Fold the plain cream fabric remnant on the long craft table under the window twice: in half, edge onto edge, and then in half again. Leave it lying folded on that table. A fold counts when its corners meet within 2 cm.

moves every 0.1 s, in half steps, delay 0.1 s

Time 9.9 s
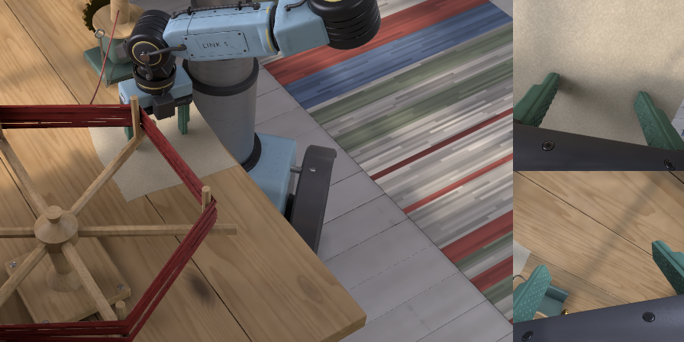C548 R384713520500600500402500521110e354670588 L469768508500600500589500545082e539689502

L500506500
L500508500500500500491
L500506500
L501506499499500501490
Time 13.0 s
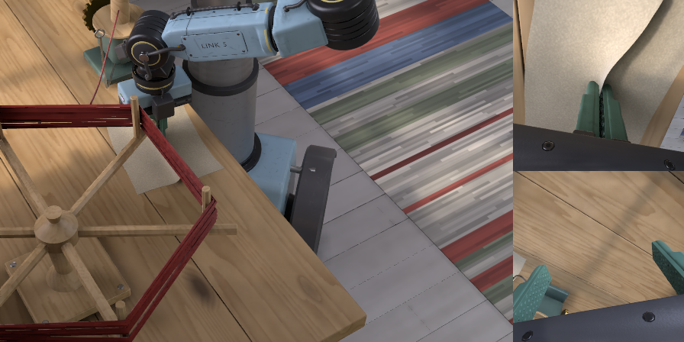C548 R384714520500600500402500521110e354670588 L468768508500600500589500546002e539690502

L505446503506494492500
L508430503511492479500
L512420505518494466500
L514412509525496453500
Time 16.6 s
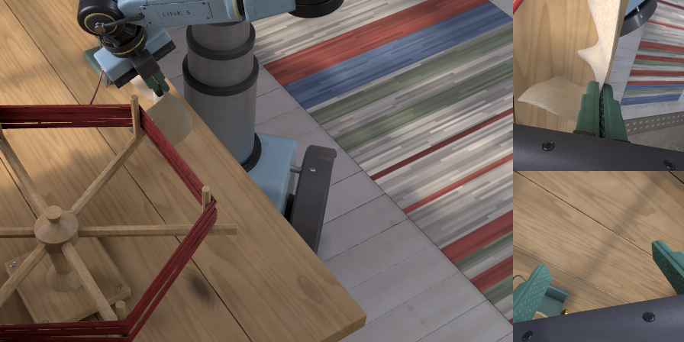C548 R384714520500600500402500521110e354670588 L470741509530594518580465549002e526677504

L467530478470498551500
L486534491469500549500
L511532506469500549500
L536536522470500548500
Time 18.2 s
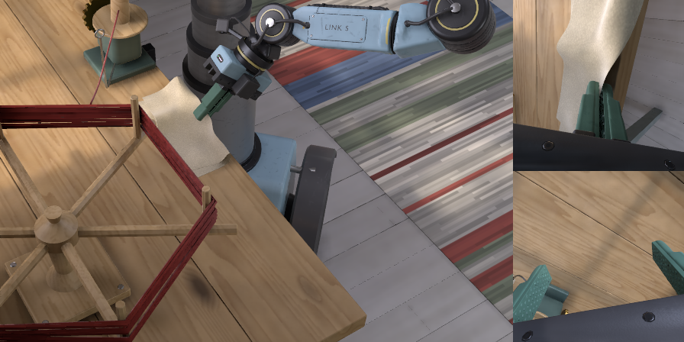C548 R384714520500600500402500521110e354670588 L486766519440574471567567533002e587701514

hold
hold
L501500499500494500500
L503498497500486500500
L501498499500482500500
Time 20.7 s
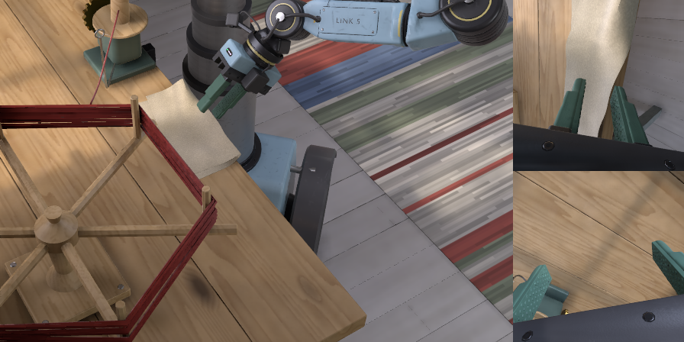C548 R384713520500600500402500521110e354670588 L490762520439574472567567531030e592697515

L507464507518468500540
L484474501536438498540
L473484500544424495540e419526460
L470488500546422497527e410526465
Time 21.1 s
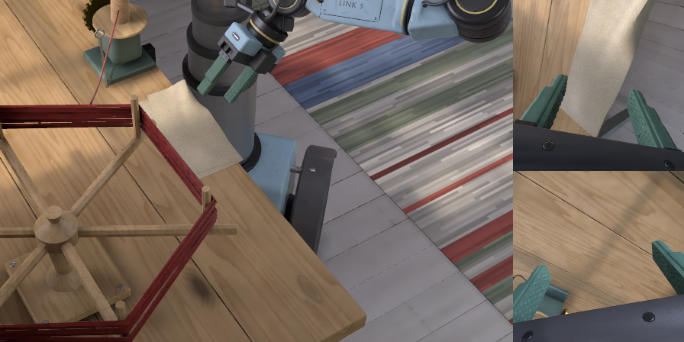C548 R384713520500600500402500521110e354670588 L492754522447579469558561555073e590697514

L468496497544422498500e417528473
L466506492544420498500
L464514489546420497500
L460516488546422497500
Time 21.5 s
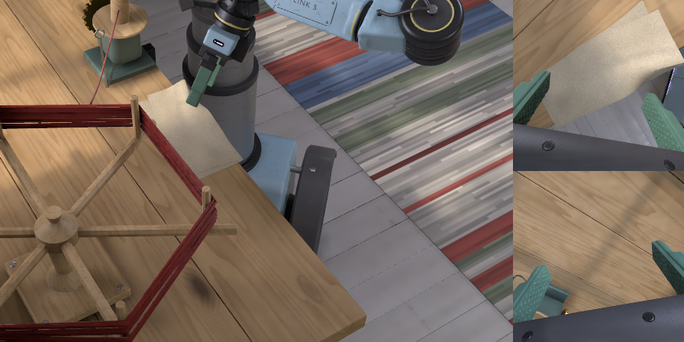C548 R384714520500600500402500521110e354670588 L485753521467590471513535593100e572703509

L458516489544422498500
L462516491540428499500
L476510494526454499500
hold
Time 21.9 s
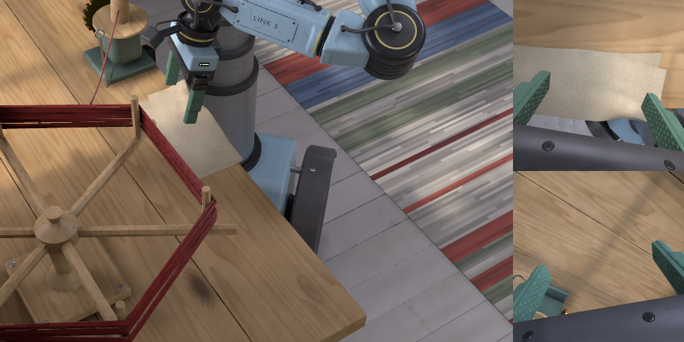C548 R384714520500600500402500521110e354670588 L477757519481597487458504591100e559711509

hold
hold
hold
L490522506500500503500
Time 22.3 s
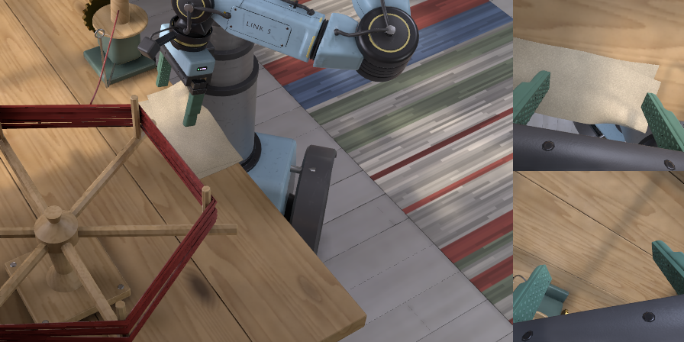C548 R384713520500600500402500521110e354670588 L475757519483598490452501588100e557712509

L482542513e490518509
L485548513e490518509
L493540507
L497524503
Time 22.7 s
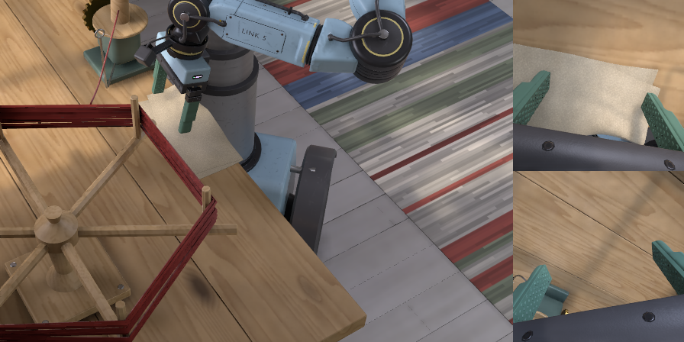C548 R384713520500600500402500521110e354670588 L473764521482598490452500588100e556715511

hold
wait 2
L500500500
L500502500
L500504500
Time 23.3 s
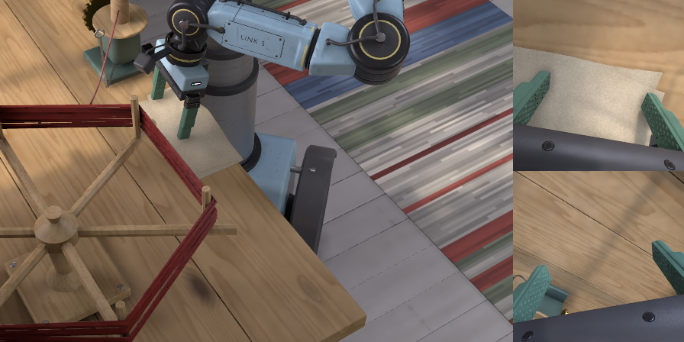C548 R384713520500600500402500521110e354670588 L473767521481598490452500588100e556716512

L500506500
hold
L500504500
L499506499501498501500
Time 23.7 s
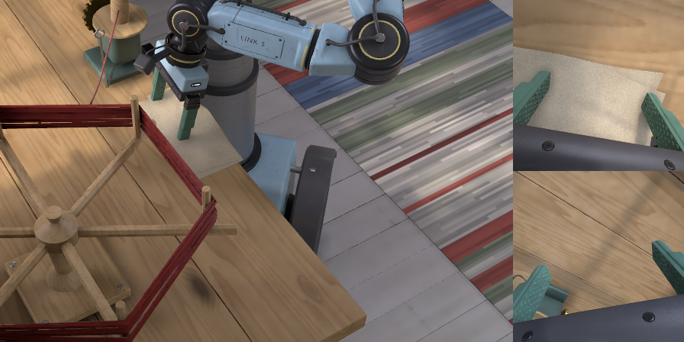C548 R384713520500600500402500521110e354670588 L473768521481598489452500588100e556716512

L499504496501494501500
L499504493500492500500
L499504493500490500500
L499504493503490500500
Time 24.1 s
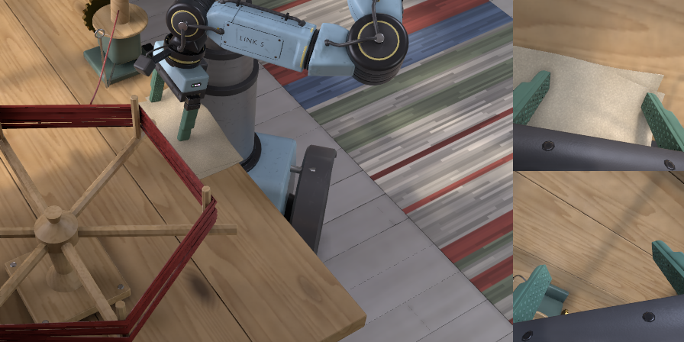C548 R384714520500600500402500521110e354670588 L472768520482598488448501586100e555717512

L499504493503490500500
L499504493500490500500
L499504493500490500500
L500504494501492501500
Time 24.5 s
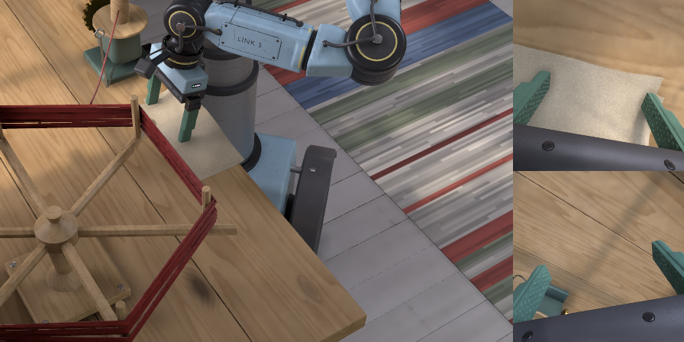C548 R384713520500600500402500521110e354670588 L472768519483598487442501582100e555717512

L500504497
hold
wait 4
L501504499501502499500
L503504500501506499500
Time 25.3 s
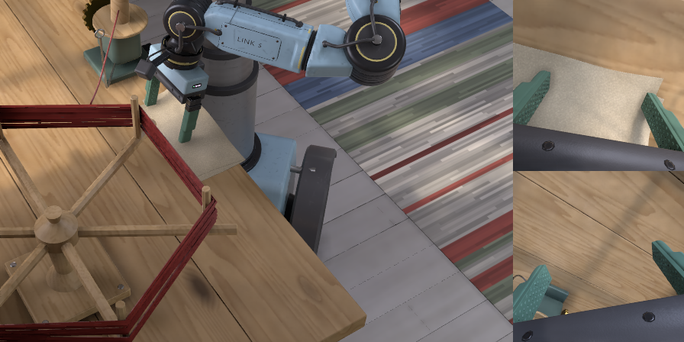C548 R384713520500600500402500521110e354670588 L472768519483598487440500580100e554718513

L504504502501510501500
L505504503501512501500
L507504502500512500500
L504504502500512500500
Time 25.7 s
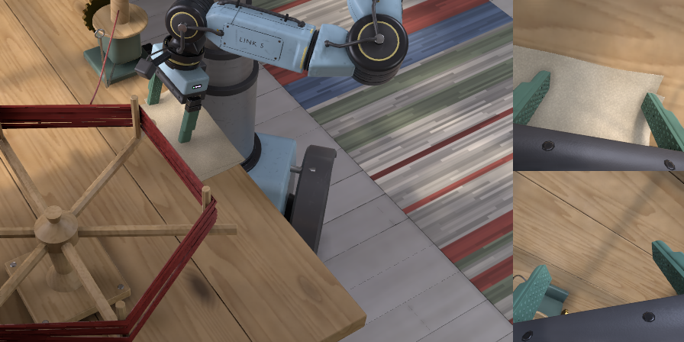C548 R384713520500600500402500521110e354670588 L472768519482598488445500584100e555717512

L504504502501512501500
L505504503501512501500
L504504502501510499500
L503504500
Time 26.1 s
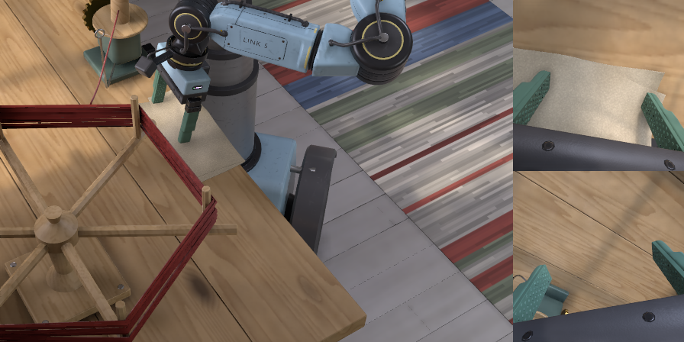C548 R384713520500600500402500521110e354670588 L473768520481598489453500588100e557716512

hold
L503504500501500501500
hold
hold
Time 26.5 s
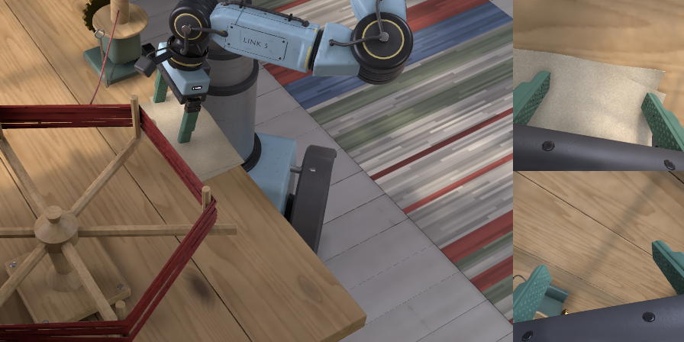C548 R384713520500600500402500521110e354670588 L473768520481598490455500589100e557716512

L500492500
L501480504
L492472524500492503500
L486474542498486504500
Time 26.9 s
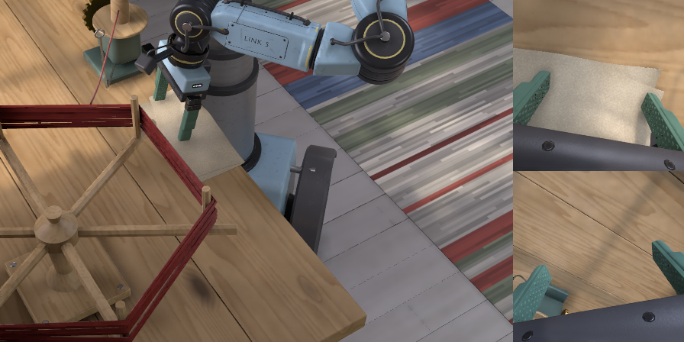C548 R384714520500600500402500521110e354670588 L473766520481598490455500589100e557715511

L490484533498490504500
hold
hold
hold
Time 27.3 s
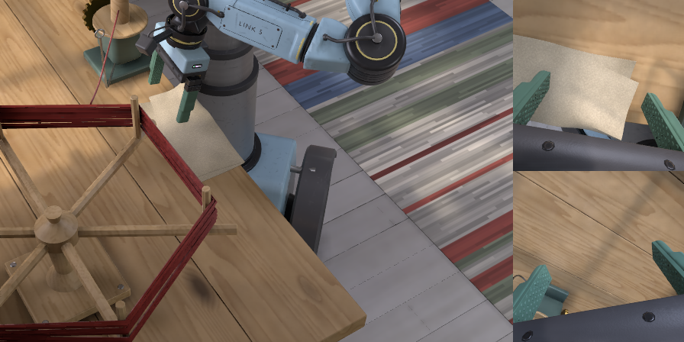C548 R384713520500600500402500521110e354670588 L472762526479597488449500586100e554717512

R500500500 L497502497493498504500
L496504493487496509500
L496506493484496512500
L495506491485496510500
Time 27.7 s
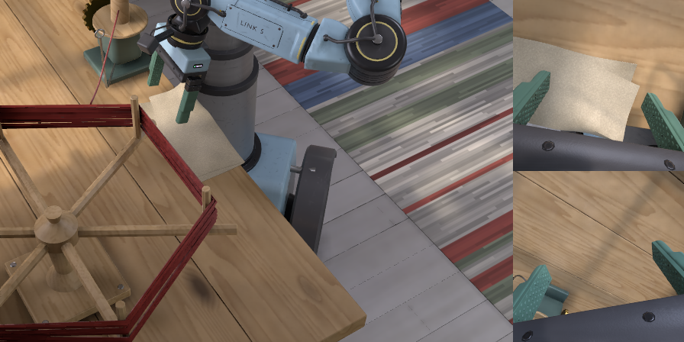C548 R384713520500600500402500521110e354670588 L471763525476596483448502585100e555718513

L491508490490498506500
L491514490
L495514491
L497510497
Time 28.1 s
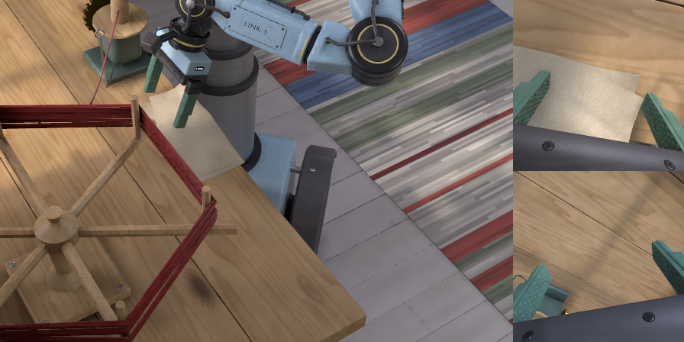C548 R384713520500600500402500521110e354670588 L470765523472593475446506584100e556719514

L500506500
hold
hold
hold
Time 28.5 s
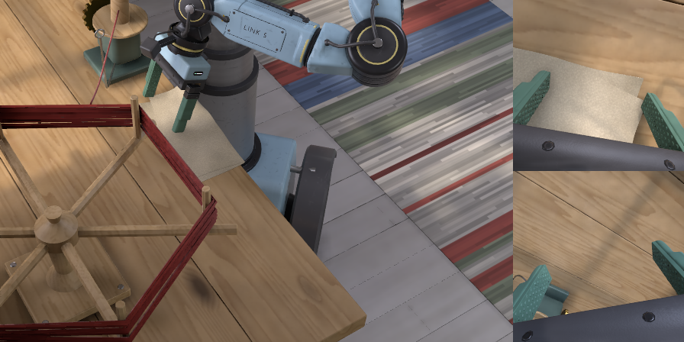C548 R384713520500600500402500521110e354670588 L469766523472593476446506584100e556720514

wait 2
L500502500
hold
L500502500
L500502500
L499502499
L496502496
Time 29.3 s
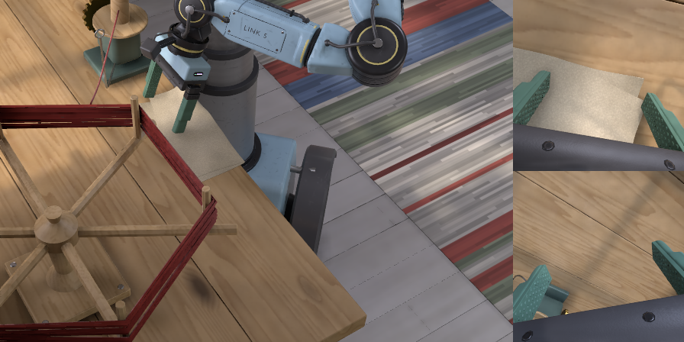C548 R384713520500600500402500521110e354670588 L469767523472593476446506584100e556720514

L492502494
L492502494
L493502495
L492502494500498500500
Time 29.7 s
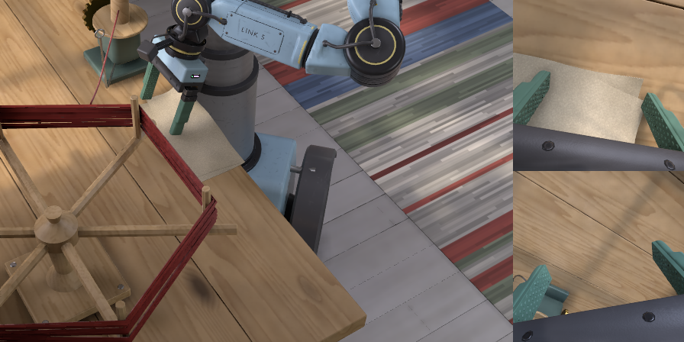C548 R384713520500600500402500521110e354670588 L468767522471593476446506584100e555720514

L495502494
L497502497500500500500
hold
hold
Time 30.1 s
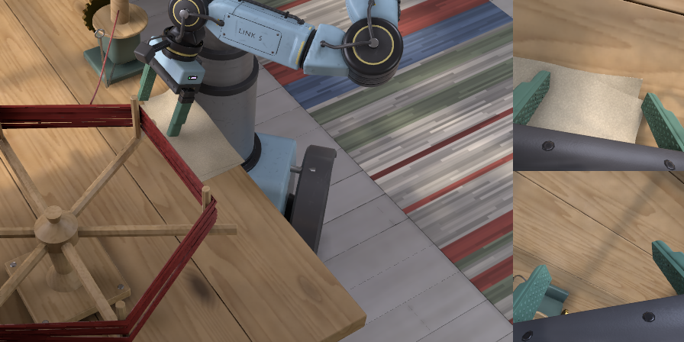C548 R384713520500600500402500521110e354670588 L467767521471593476446505584100e554720514

L499488499
L501476501500500497460
L510468515506500492460
L519468531514500485460
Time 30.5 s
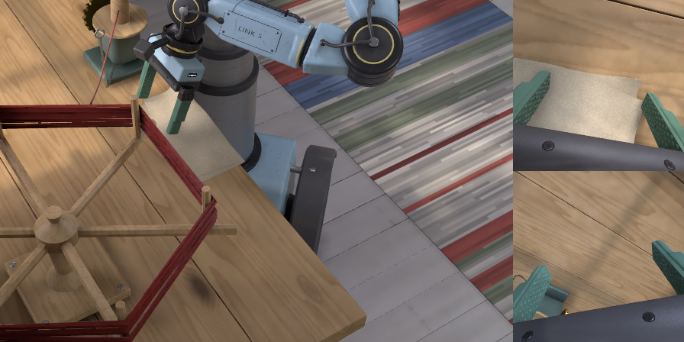C548 R384713520500600500402500521110e354670588 L467765521472593476446505584100e554719513

L523474538517500480460
L527482540518500478460
L529492538518498478467
L530500537518500478500
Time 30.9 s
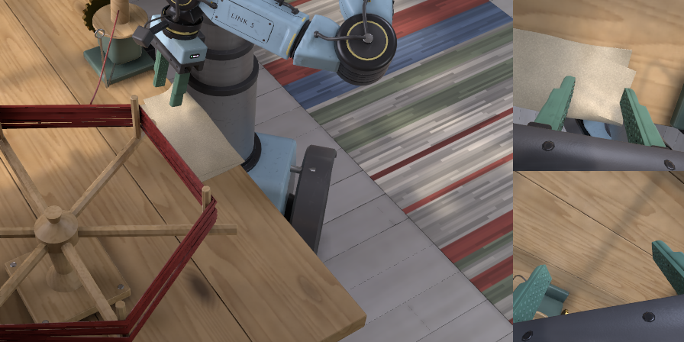C548 R384713520500600500402500521110e354670588 L472759528485598487446503584043e550717512

L525512531517500480500e489490494
L517520522514500485500e491482490
L508520512508500491500e493488493
L500516503
